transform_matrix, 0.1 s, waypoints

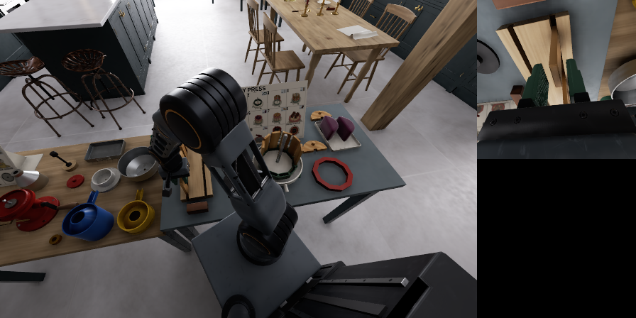R 407 135 902, 0 0 -100, 39 92 0, 28. Base. Camera 0 127 1522, 48 -31 -82, -55 -84 0
matrix: -0.923 0.385 0.000 0.407 0.385 0.923 0.001 0.135 0.000 0.001 -1.000 0.902; gripper: 0.028
base: 0.000 0.000 0.000

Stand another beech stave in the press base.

matrix: -0.920 0.392 0.002 0.408 0.392 0.920 -0.006 0.135 -0.004 -0.005 -1.000 0.888
